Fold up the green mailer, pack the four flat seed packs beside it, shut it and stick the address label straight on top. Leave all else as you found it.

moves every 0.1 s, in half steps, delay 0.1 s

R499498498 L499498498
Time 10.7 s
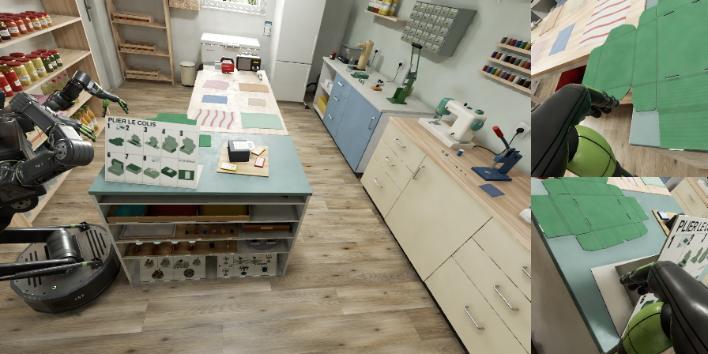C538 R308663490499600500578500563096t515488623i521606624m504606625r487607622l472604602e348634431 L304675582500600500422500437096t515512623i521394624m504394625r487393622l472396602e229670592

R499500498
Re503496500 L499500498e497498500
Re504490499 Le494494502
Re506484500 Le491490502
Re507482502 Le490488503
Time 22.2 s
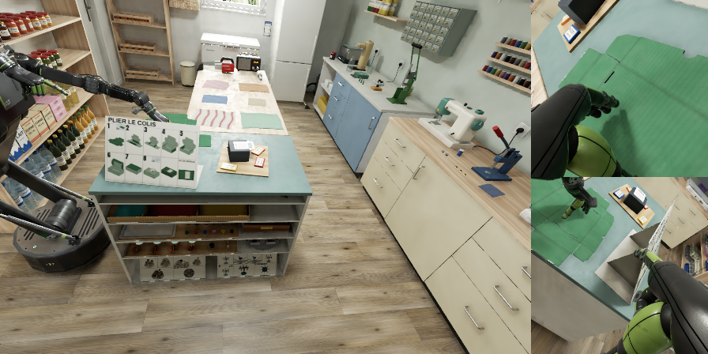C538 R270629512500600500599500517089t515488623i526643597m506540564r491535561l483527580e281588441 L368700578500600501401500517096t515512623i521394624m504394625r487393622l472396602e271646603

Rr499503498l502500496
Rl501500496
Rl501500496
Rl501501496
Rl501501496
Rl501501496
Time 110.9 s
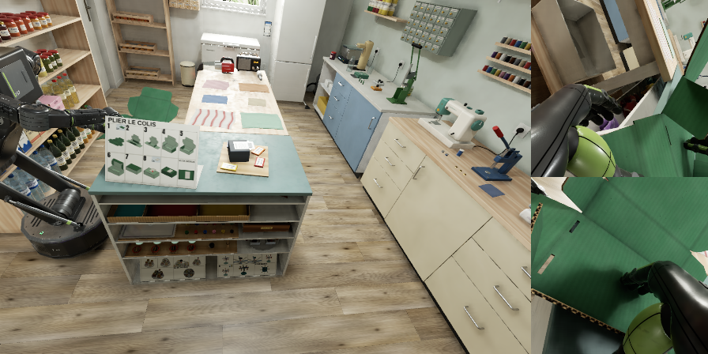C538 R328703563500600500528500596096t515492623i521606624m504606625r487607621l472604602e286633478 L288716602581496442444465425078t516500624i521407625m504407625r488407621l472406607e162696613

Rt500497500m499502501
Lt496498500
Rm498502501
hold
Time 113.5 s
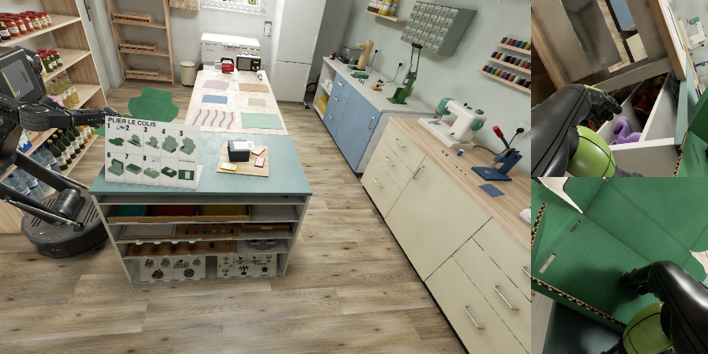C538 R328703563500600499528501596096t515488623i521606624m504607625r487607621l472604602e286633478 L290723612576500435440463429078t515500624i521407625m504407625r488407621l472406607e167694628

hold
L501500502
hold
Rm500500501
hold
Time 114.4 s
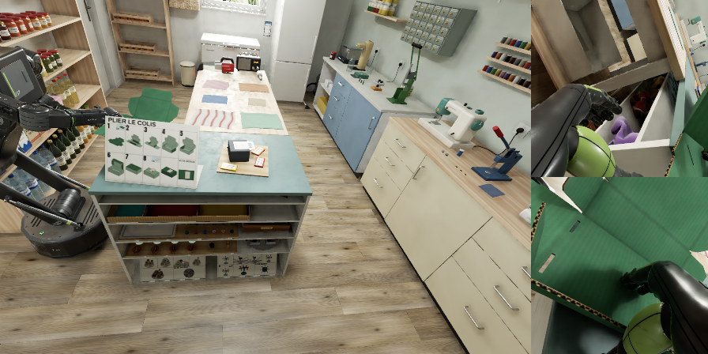C538 R328703563500600500528500596096t515488623i521606624m504607625r487607621l472604602e286633478 L290719612576501435441461430078t515500624i521407625m504407625r488407621l472406607e166693633

L497444497492500506500e495482541
L497446497491500508500
L502448496488500510500
Rm499501501 L507450496483500514500
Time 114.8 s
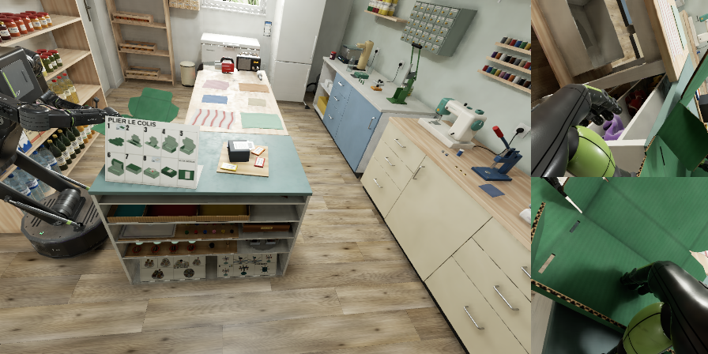C538 R328703563500600500528500596096t515488623i521606624m504606625r487607621l472604602e286633478 L290707611576501435444452433077t514499624i521407626m504407625r488407621l472406607e166689642

L515452493477500517500
Rm499500501 L522458489476500518500e540492534
L529460488479500518500t503501500e547502518
L537462484482502516500
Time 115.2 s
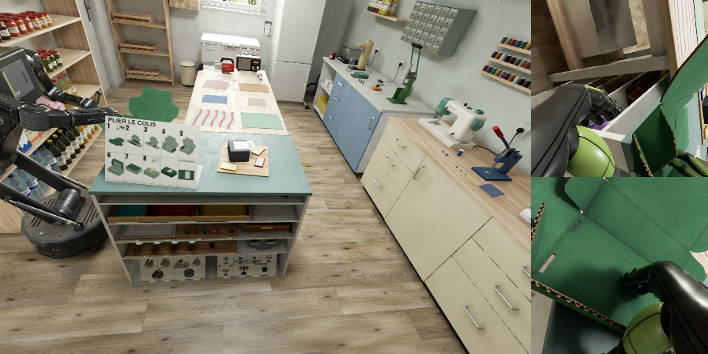C538 R328703563500600500528500596096t515488623i521606624m504607625r487607621l472604602e286633478 L294698609577500436452434442077t513499624i521407626m504407625r488407621l472406607e174687649

L537468484486502512500
L532476488t503501500
L522484492t503501500
Lt503501500
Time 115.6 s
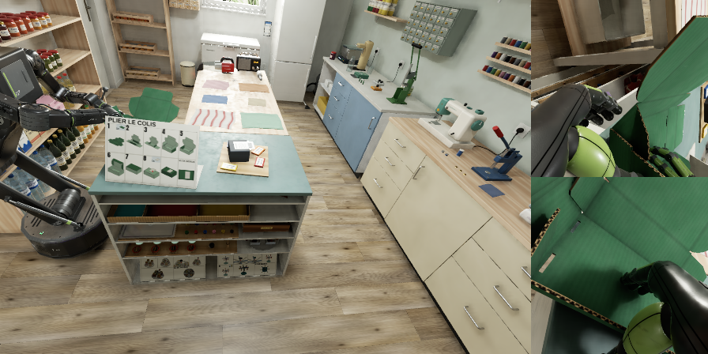C538 R328703563500600500528500596096t515488623i521606624m504607626r487607621l472604602e286633478 L301693607576500435455428447077t515499624i521407626m504407625r488407621l472406607e184688651

Rm499500500
Lt502501500
hold
L503496500502500499500
L507494499505500496500t501500500
L512492495508502494500
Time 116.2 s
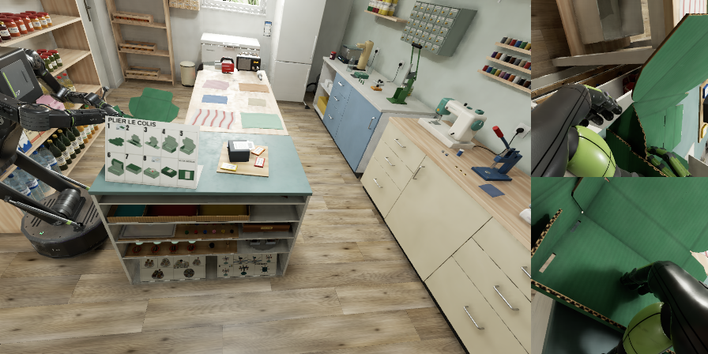C538 R328703563500600499528501596096t515488623i521606624m504607625r487607621l472604602e286633478 L302693607576500435454429446078t516500624i521407626m504407625r488407621l472406607e184688650

L516490491511504491500
Rm500499501 L518488487514504488500
Rm501498501 L514488483515502487500t500499500
L510486484514500485500i501501500
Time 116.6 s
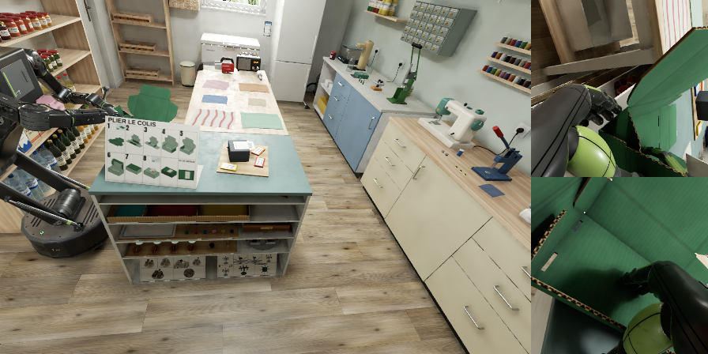C538 R328703564500600499528501596096t515488623i521606624m503607625r487607621l472604602e286633478 L305691605574501433448438441079t516500624i521406625m504406625r488407621l472406607e187690648

Rm501498502 L505488485514500485500t499499500
L503490485515500487500i500501500
Rm502497502 L504490483515500487500m500502500r499500501
L504490483514498485500
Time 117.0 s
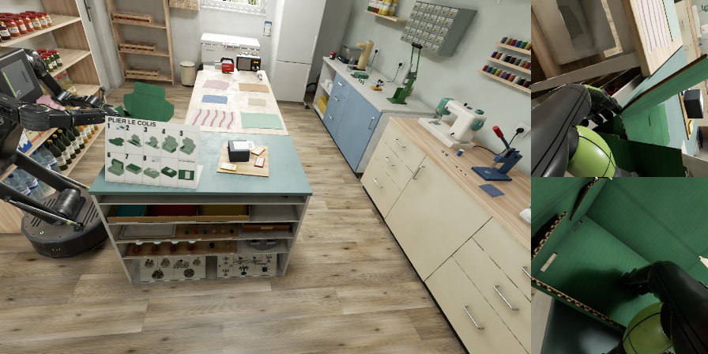C538 R328703564500600500528500596096t515488623i521606624m503607625r487607621l472604602e286633478 L306689603574501433443449436078t516499624i521407625m504406625r488406621l472406607e187692645

L503490482514498485500
L501492483512498490500m500502500r500502500
Rm502497501 L501494486511498491500
L499494490t499500500m500502500
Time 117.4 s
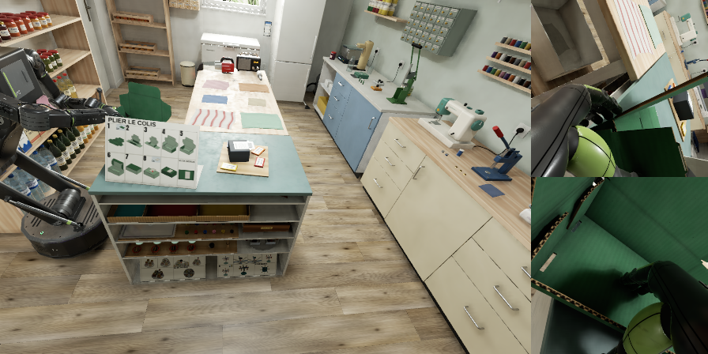C538 R328703563500600500528500596096t515488623i521606624m504607626r487607621l472604602e286633478 L307688600575501434439462430078t515499624i521407625m504406625r487405622l472406607e186695639

Rm502497500 L499496493502500496500m500502500r501502500
Lm500502500r501503500
L499498498500500500500
hold
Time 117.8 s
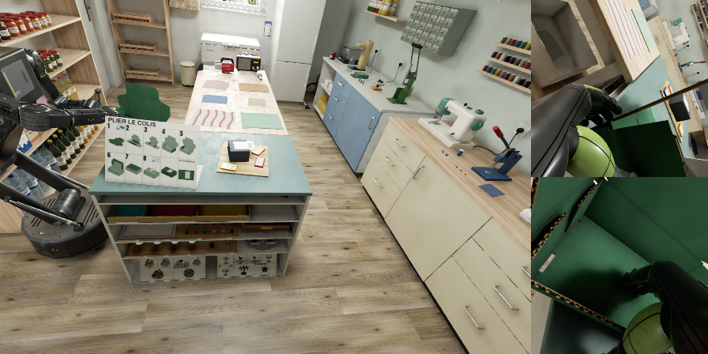C538 R328703563500600499528500596096t515488623i521606624m504607625r487607621l472604602e286633478 L307687599575500434438466429077t515500624i521407625m504407625r488406621l472406607e186696636

Lr500502501
R493508498t500504501i500490501m500487500r500488500l500492504
R493508501i500488501r500487500l500491505 L499498496
R493506504i500494500m500487501r500495500 Lt501499500
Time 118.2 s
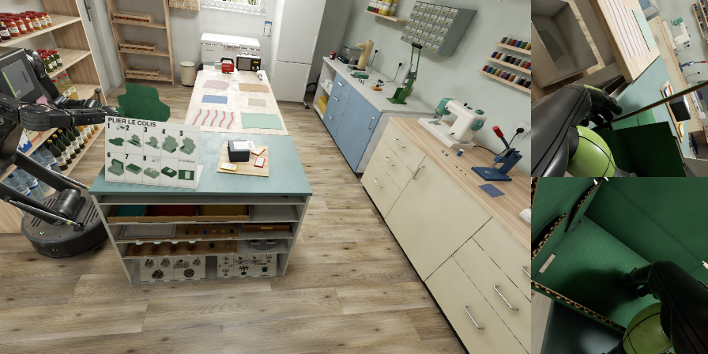C538 R328703564500600499528501596094t515490624i521597625m504601624r487597621l472598606e286633479 L307687599575501434438466429078t514500624i521407625m504408625r488406622l472406607e186696636

R491506505494500502500i500496500m500492501r500497500l500499501e506490516
R490504506494502502500t500507502m501497502r500495500l501496501 Lt501499501
R489504509494502502500t500521503i500490501m501495501
R488504510494500502500t501534502i500484501m501492501 L499498496m500500501r500502500
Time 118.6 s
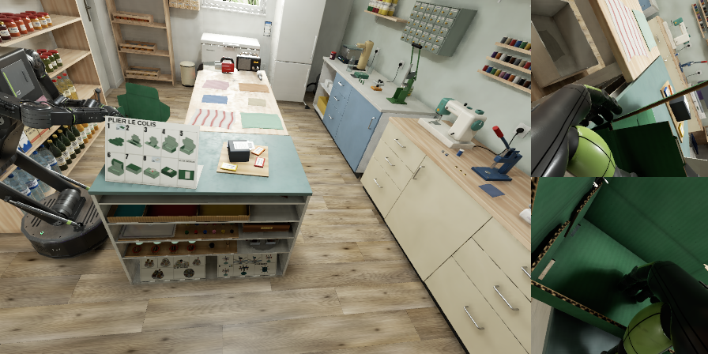C538 R327703565500600498530502595085t515495625i521593625m503596625r487592621l473592608e287631480 L307687599575501434439466429077t515500625i521407625m504408625r488406622l472406607e186696636

R486504512494500502500t502534499i500484500m501492500
R489504509494500502500t502523497i500485499m501491500r500499500l499502499 Lt500501500m500501500r500501500l500502501
R490504506494500502500t502513496i500489499r500495500l499499500 Lt500496500i500503500m500502499l500505502
Rt502506498i500494500r500493500l499497500 Lt500494500i500504500m500503499
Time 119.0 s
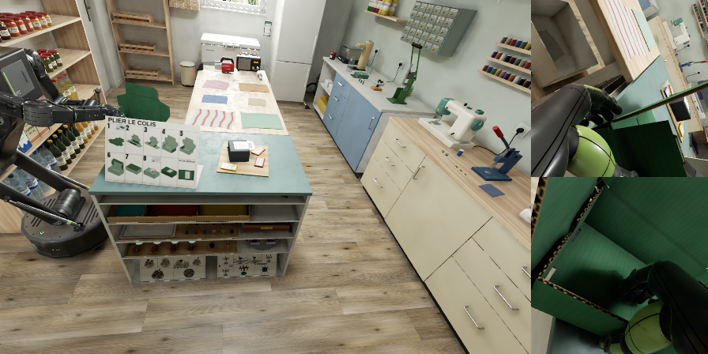C538 R326702567499600496530504595047t513520626i520578625m504585625r487589621l473587610e288630483 L307687598575501434439466429076t515499625i521408625m504408625r488406622l472408608e186696636

R494504505t502513496i500486498m500485499r500485500l499489499 Lr500501500
Rt502509498i501489499m500486500r500481500l499485499 Lt500495500i500504500m500503500l500501500
Rt502506498i501492499m500490499 Lt500495500m500504500
R494502502498500501500t502503499i500500501m500498500 Li500503500
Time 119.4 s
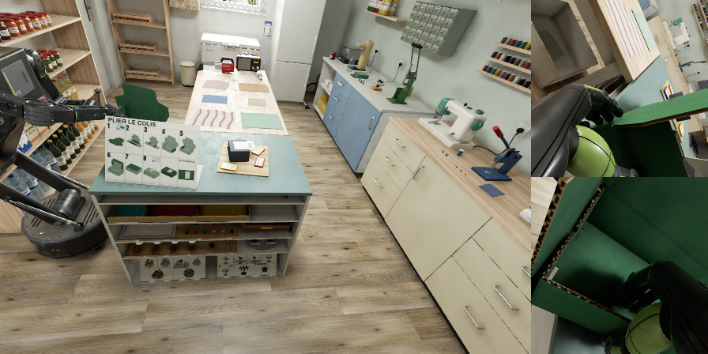C538 R326703568499600495530505595035t513520624i521567624m504572624r487569621l472571610e288630483 L307687598576501434439466429068t515495625i521413625m504410625r488406622l473410609e186696636

Rt502501500i500503501m500501501 Ll499495498
Rt502501500 Lt500498500
R496502501t502501500i500504501 Ll500495498
Rt502501500 Lt501499500l499495498
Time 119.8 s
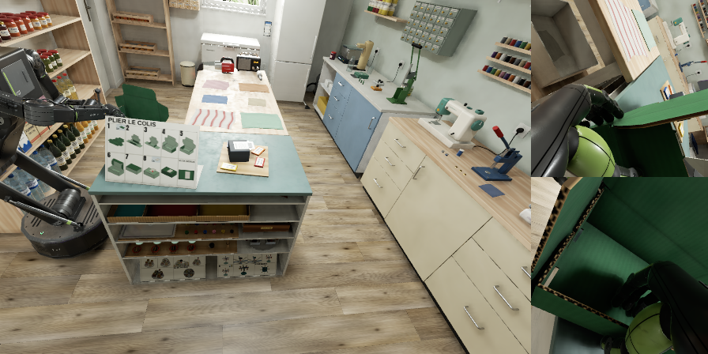C538 R326703568498600495530505595037t514517624i521567625m504572625r487567621l472570609e288630483 L307687598575501434438466429066t515493625i521414625m504411625r488406622l473408608e186696636

Ri500504501 Lt501500500l499499500
Rt501501500 Ll499501500
hold
hold
Rt501501500
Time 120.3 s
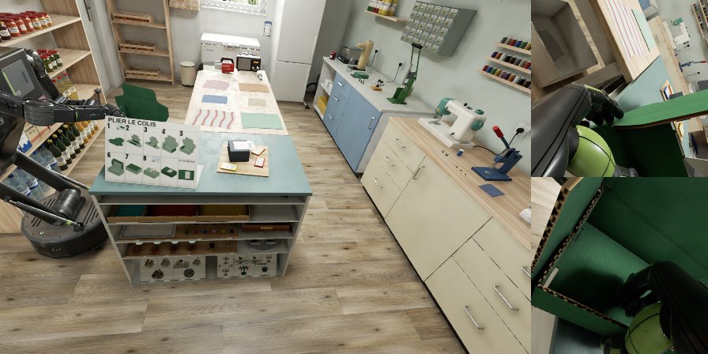C538 R326703568498600495530505595037t514517624i521567625m504572625r487567621l472570609e288630483 L307687598575501434438466429066t515494625i521414625m504411625r488406622l472409608e186696636

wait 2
L502498499
L506498498
L510496497
L512494495l501502501
L515496495
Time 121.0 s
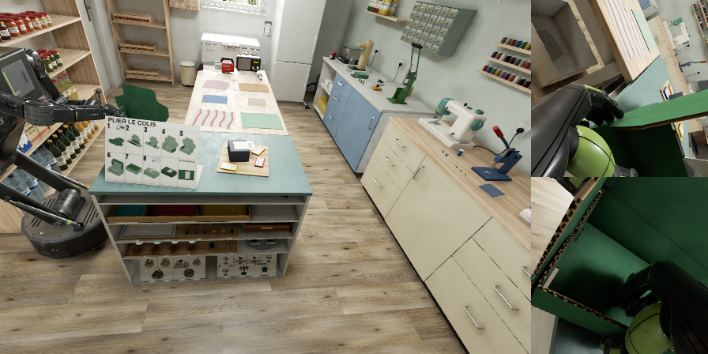C538 R326703568498600495530505595037t514517625i521567625m504572625r487567621l472570609e288630483 L309687598575501434438466429066t515494625i521414625m504411625r488406622l472409608e188696636

L515496495l500501501
L516498494
Rt501501500 L515498493m500501500
L512500492
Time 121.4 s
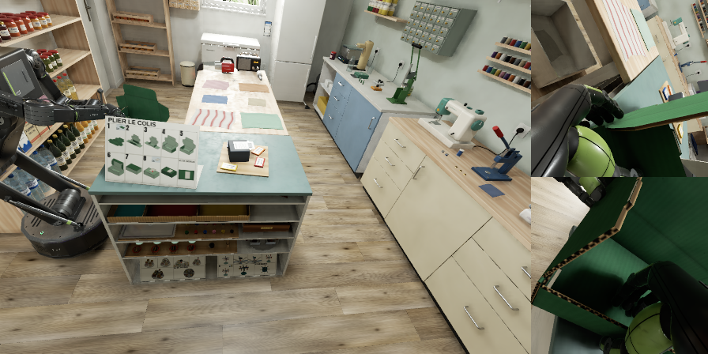C538 R326703568498600495530505595039t514516625i520568625m504572625r487567621l472570609e288630483 L312687598575501434438466429066t515494625i521414625m504412625r488407622l473410609e191696635

L510500494
hold
hold
hold
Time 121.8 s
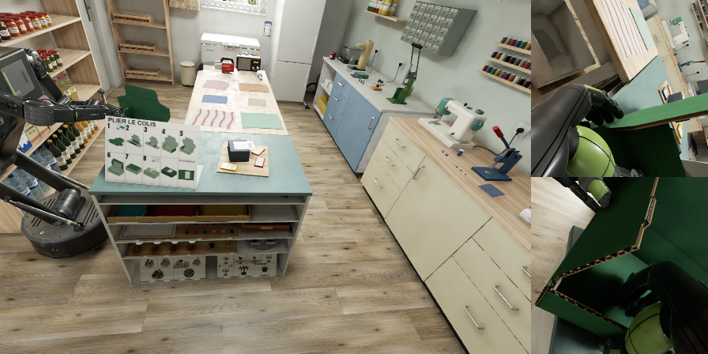C538 R326703568498600495531505595040t514516625i520569625m504573625r487567621l472570609e288630483 L314687597575501434438466429067t515495625i521414625m504412625r488407622l473410609e192696635

R494506500
R494508500
R496510501
R496512501
R494512500
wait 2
L505496496
L506492495
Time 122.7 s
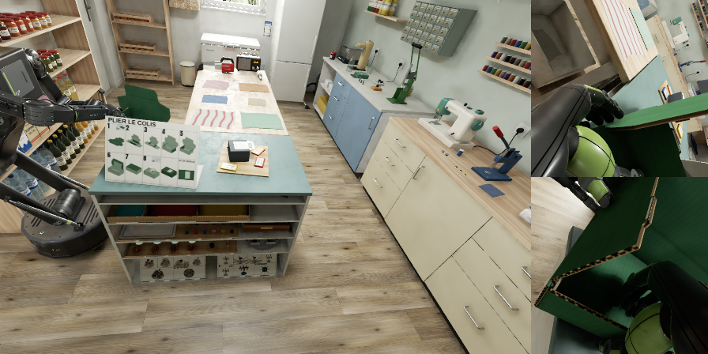C538 R326703568498600496531505595040t514515625i520568625m504572625r487567621l472570609e288631483 L314687597575501434438466429067t515495625i521414625m504412625r488407622l473410609e193696635

L509490495e514500504
L510488494
L515490493
L516492491
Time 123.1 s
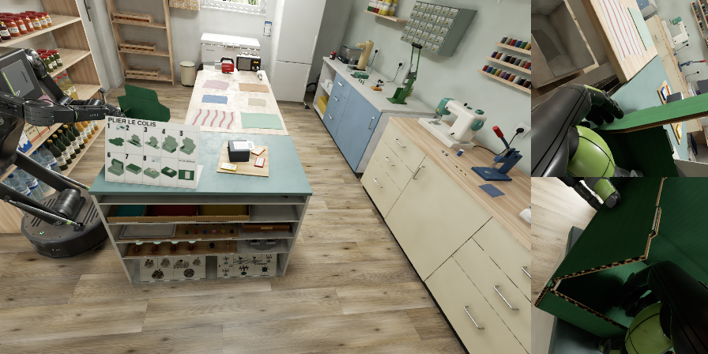C538 R326703568499600496531505595040t514515625i520568625m504572625r487567621l472570609e288631483 L316685597575501434438466429068t514496624i521414625m504412625r488407622l473410609e195696636

L516496491
L518500490
L513502491
L509502492
